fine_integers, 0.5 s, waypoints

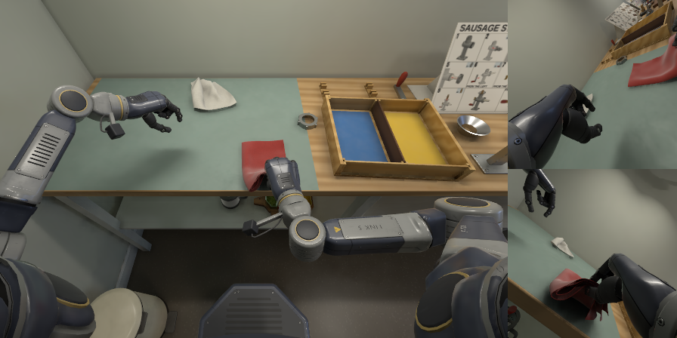R 444 -40 938, 64 13 -75, 74 15 66, 0, tips 14 38 125, 17 53 126, 6 45 63, -10 41 57, -22 42 51. L 578 240 989, 25 -25 -94, -62 70 -35, 16, tips 15 -25 124, 15 -69 125, 6 -44 74, -10 -40 66, -22 -39 60. Base. Head 0 55. Camera 106 1 1431, 57 0 -82, 0 -100 0
44447,-4000,93825,16321,20065,7535,0,1448,3752,12537,1652,5294,12605,636,4464,6311,-954,4143,5674,-2169,4159,5133,57793,23953,98922,-10586,27622,-4978,1621,1468,-2485,12429,1536,-6861,12517,645,-4350,7430,-972,-4010,6615,-2154,-3880,5979,0,0,0,5,9584

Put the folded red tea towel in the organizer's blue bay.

47771,-4066,98563,17661,20604,7123,0,1922,7350,10767,2398,1814,10754,638,4464,6325,-1034,4319,5596,-2141,4166,5131,57778,23953,98944,-10586,27623,-4986,1627,1481,-2422,12434,1522,-6823,12513,637,-4343,7499,-975,-4014,6685,-2126,-3899,5915,15,8,1,5,9578
